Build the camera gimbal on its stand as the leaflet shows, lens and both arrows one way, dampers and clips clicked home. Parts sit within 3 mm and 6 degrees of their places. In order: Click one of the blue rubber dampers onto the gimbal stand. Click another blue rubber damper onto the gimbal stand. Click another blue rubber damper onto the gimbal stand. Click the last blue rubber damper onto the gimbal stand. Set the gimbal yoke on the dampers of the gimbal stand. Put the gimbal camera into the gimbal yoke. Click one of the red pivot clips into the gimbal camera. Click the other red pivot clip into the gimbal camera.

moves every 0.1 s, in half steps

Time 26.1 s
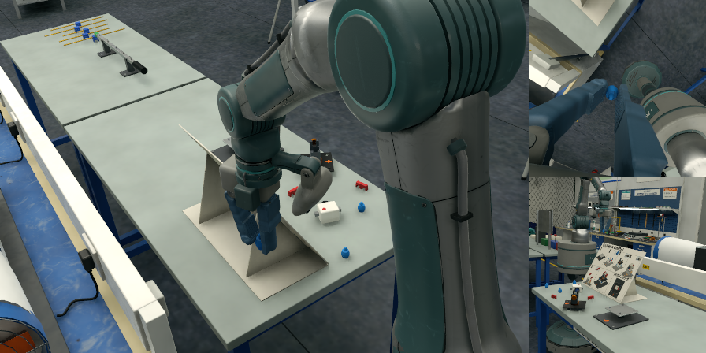C534 R483646416500600500584500446018e520534343

hold
hold
B500497500
B499491500
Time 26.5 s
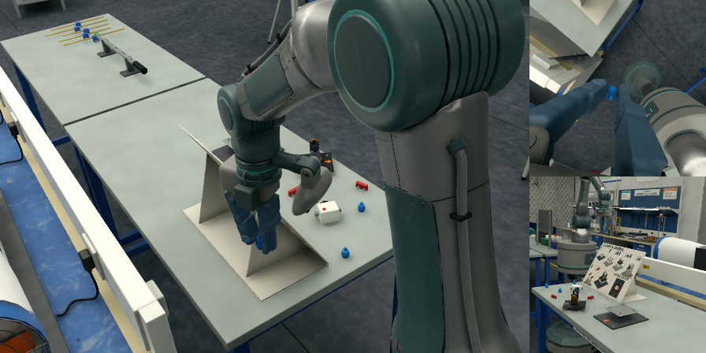C534 R483646416500600500584500446018e520534343

B498484500
B497478500
B496473500
B495467500
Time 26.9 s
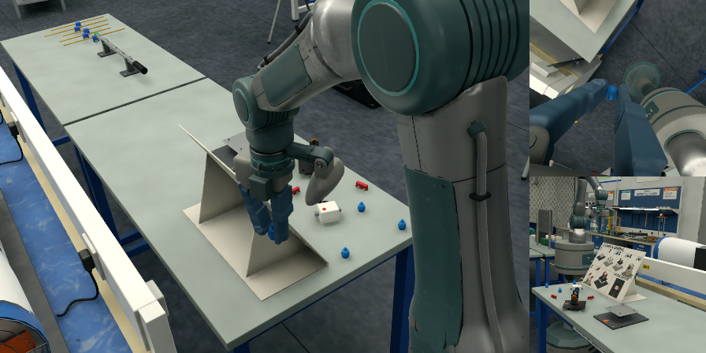C534 R489646423500600500584500446018e527534349

B495460500
B494455500
B494450500
B493446499
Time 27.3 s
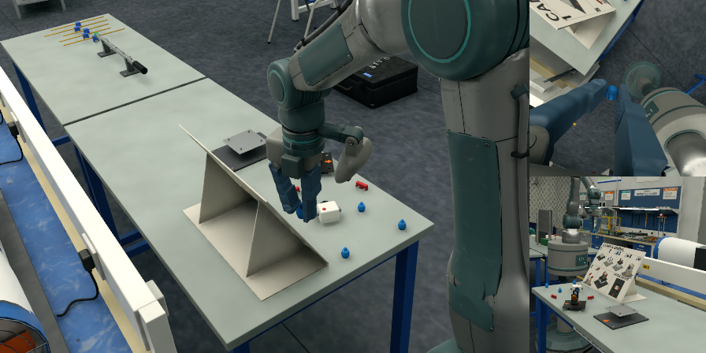C534 R503646437500600500584500446018e540534363

B492442499
B492438500
B492435500
B491432500
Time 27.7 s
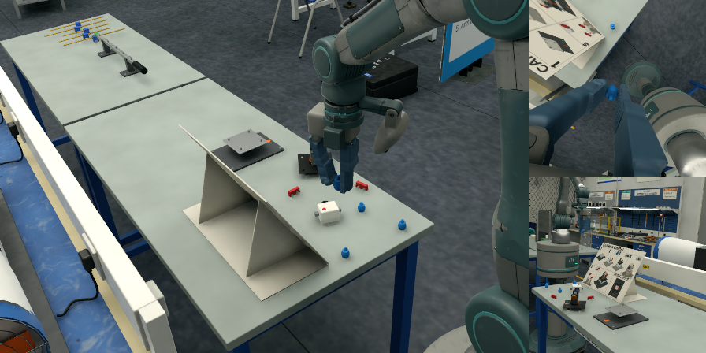C534 R522646456500600500584500445018e559534382

B491430500
B491429500
B491428499
B490427499
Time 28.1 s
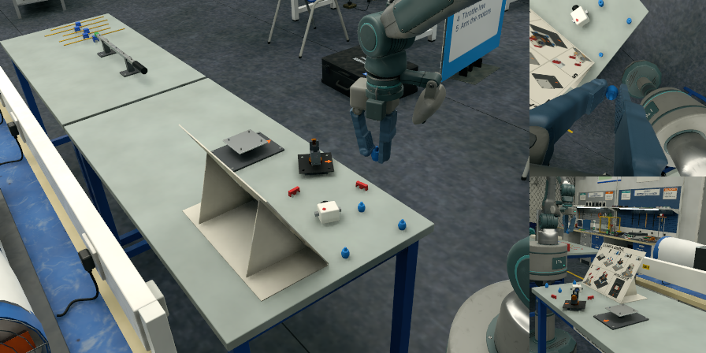C534 R543646479500600500584500445018e580534405

B490427500
B491428500
B491430500
B491432500
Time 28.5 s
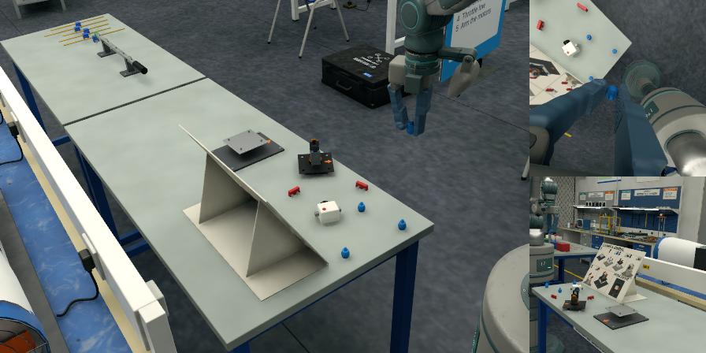C534 R566646501500600500584500445018e603534428

B491434500
B492437500
B492441500
B493444499
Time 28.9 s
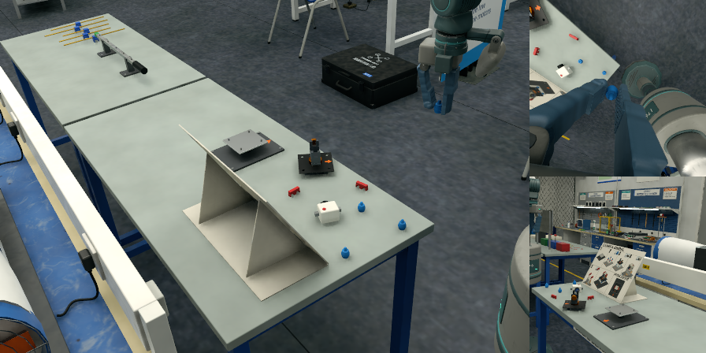C534 R585646521500600500584500445018e622534447

B493449499
B494454500
B495459500
B496464500
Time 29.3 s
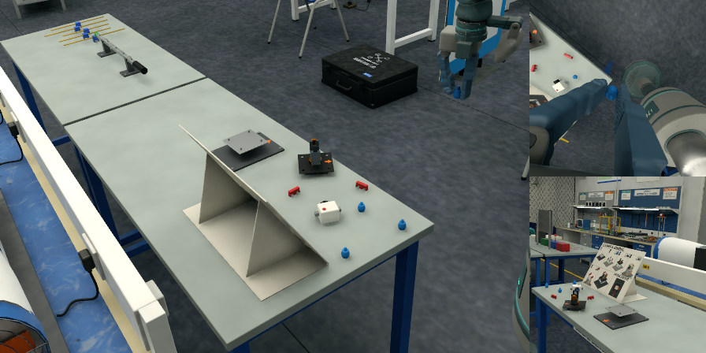C534 R600646536500600500584500445018e637534462

B496470500
B497477500
B497483500
B498489500
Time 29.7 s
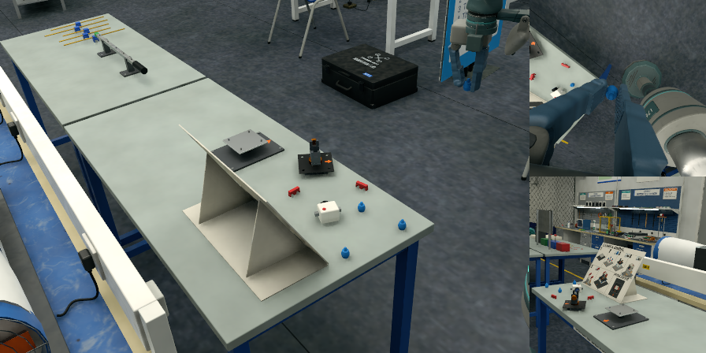C534 R607646544500600500584500445018e644534470

hold
B500497504
B500493511
B499487519
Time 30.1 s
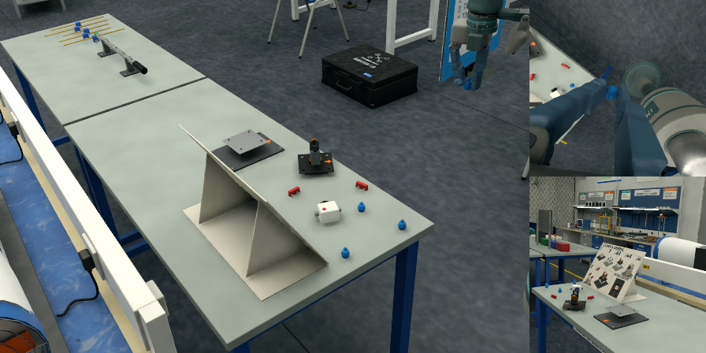C534 R607646544500600500585500447018e646534472

B498482527
B497477535
B497473543
B497468550
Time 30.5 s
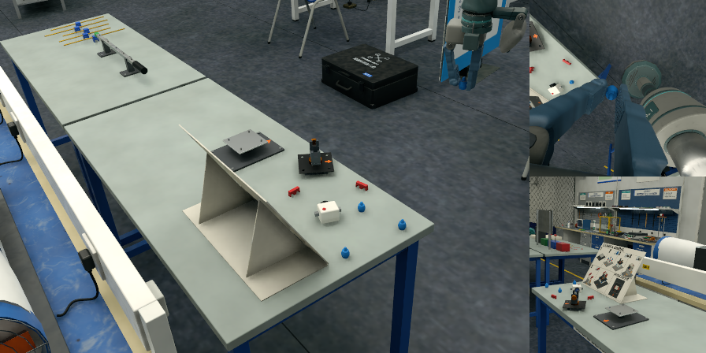C534 R604646546500600500589500455018e650534477

B497463557
B497459563
B497456568
B497453572
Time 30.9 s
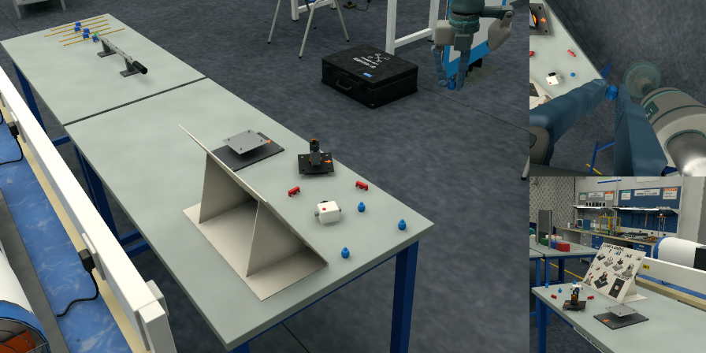C534 R598646547500600500596500473018e655534488

B497450576
B497448579
B497447581
B497447582
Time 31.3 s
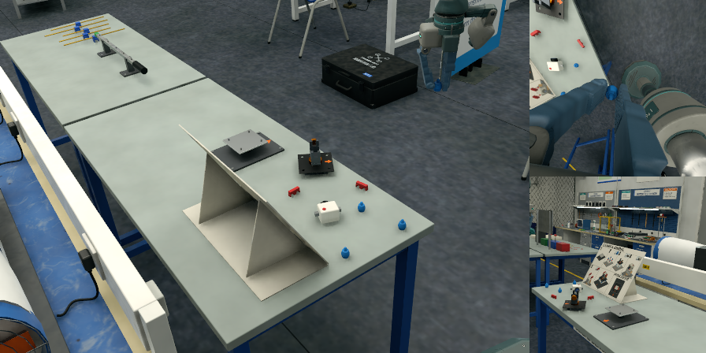C534 R589646547500600500600500496018e659534503

B497447582
B497446582
B497447581
B497449578
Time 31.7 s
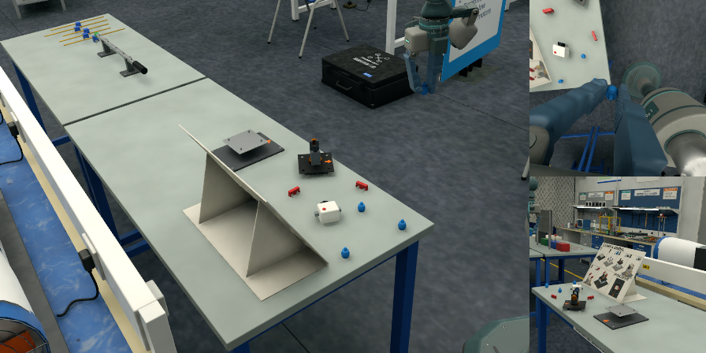C534 R580646545500600500598500521018e659534519

B497451575
B497453572
B497457567
B497460561
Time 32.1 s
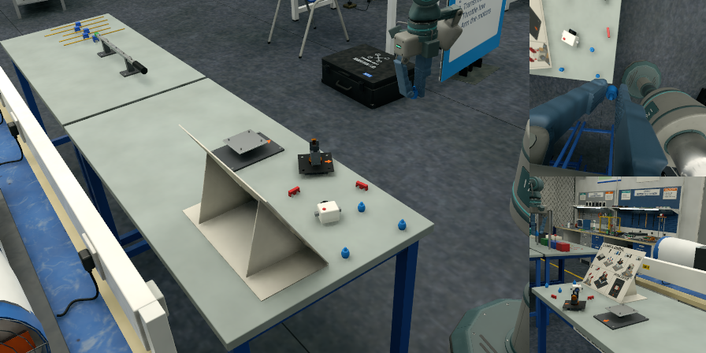C534 R573646541500600500591500542018e655534532

B497464555
B497468549
B497473542
B498478534
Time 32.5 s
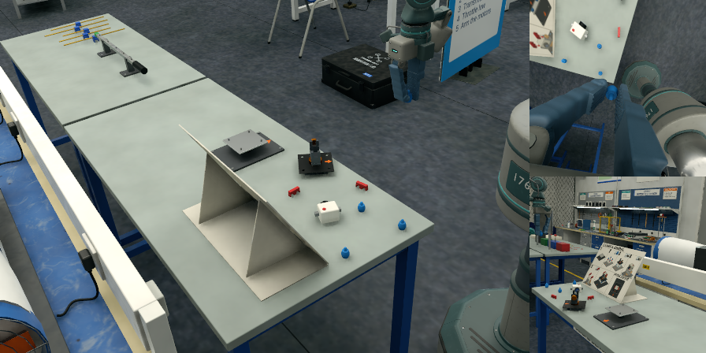C534 R569646537500600500583500555018e652534542

B498483526
B499489518
B500494509
B500496502
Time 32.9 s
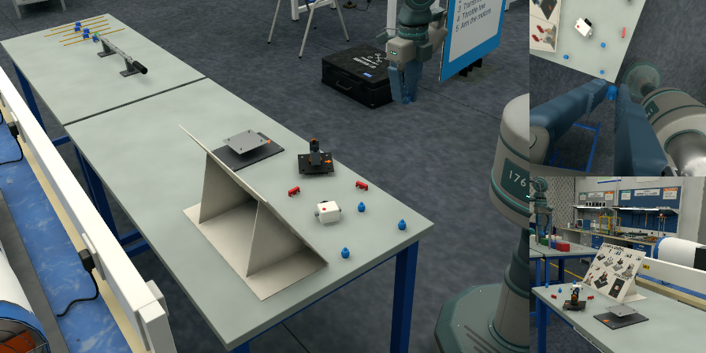C534 R568646535500600500580500560018e650534545

B500492500
B500483500
B501473500
B501464500
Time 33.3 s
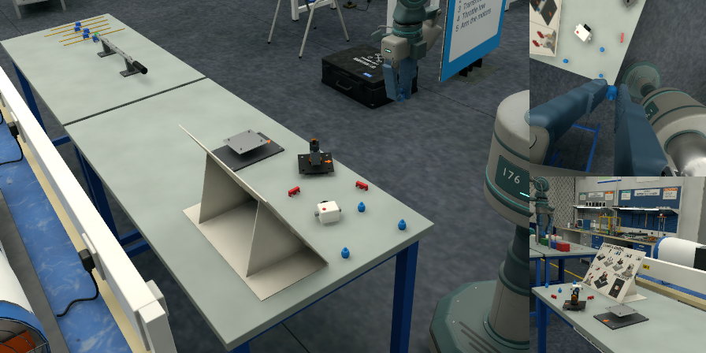C534 R564646541500600500580500560018e646534551

B501457500
B501450500
B502443500
B502438500
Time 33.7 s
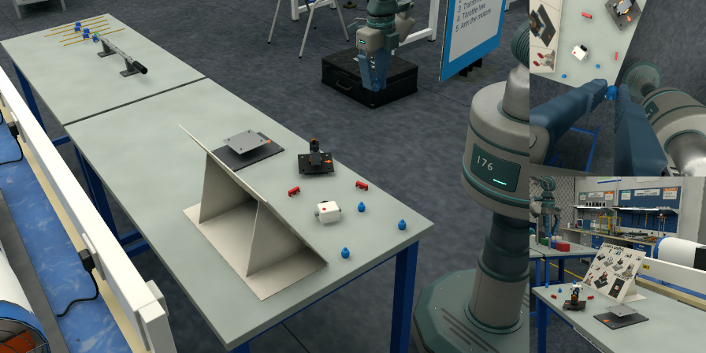C534 R552646558500600500580500560018e634534568

B502434500
B501432500
B501431500
B502431499
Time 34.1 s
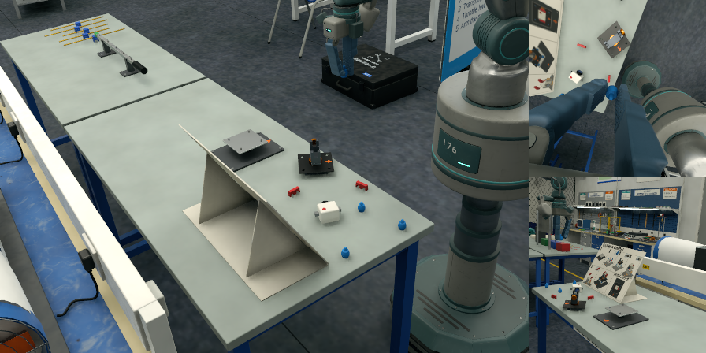C534 R535646583500600500580500560018e617534592

B502432499
B502435500
B502439501
B502444500
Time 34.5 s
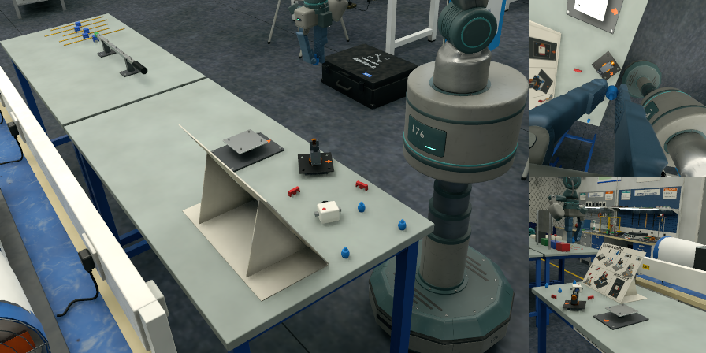C534 R519646607500600500580500560018e601534616

B501451500
B501458500
B501466500
B501475500
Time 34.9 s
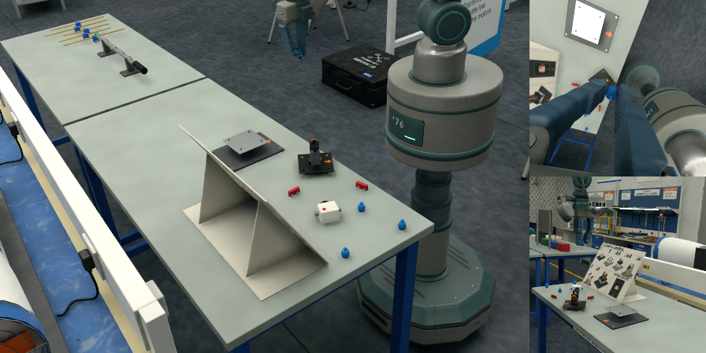C534 R508646622500600500580500560018e591534631

B500484500
R504496498502500501500 B500493500
hold
hold
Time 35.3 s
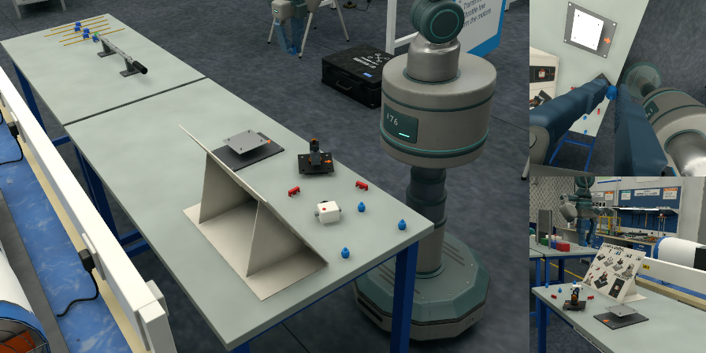C534 R506646625500600500580500560018e589534635

hold
hold
R500500500500504500500
R494504498500508500500
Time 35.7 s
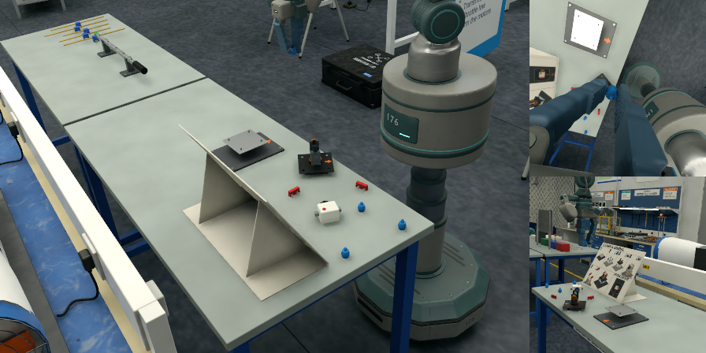C534 R506646625500600500581500559018e588534635

R484512498500514500500
R475520497500520500500
R466528497500528500500
R458532496499534502500
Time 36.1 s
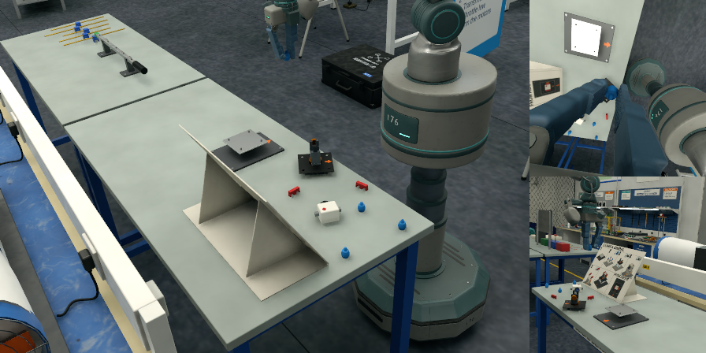C534 R500651625501600500589499546018e580536634

R454534497499538502500
R453534497501538503500
R454536497501538503500
R455536496499538502500
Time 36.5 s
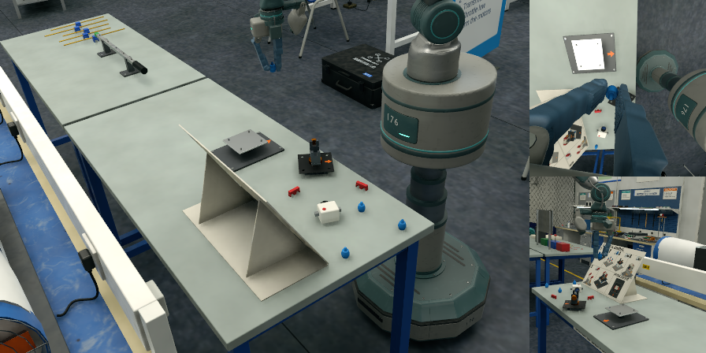C534 R489659624500600501598500519018e568541632

R456534498500536500500
R454534497500536500500
R454536496500538502500
R456536495500538502500
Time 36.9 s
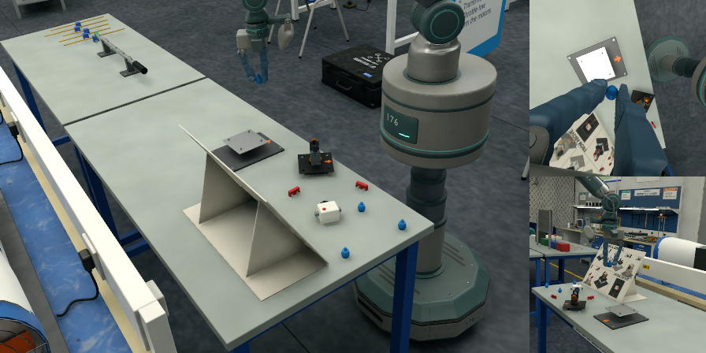C534 R479667624501600500599499490018e556548631

R455534496500538502500
R455536496498538502500
R454536497499536502500
R454536496501536502500
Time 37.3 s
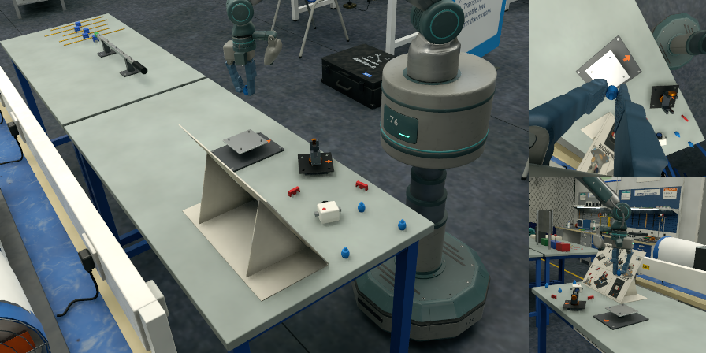C534 R468676623501600500593499462018e545556631

R455534497501538502500
R455534495501538502500
R457536498499538503500
R457540498499538503500
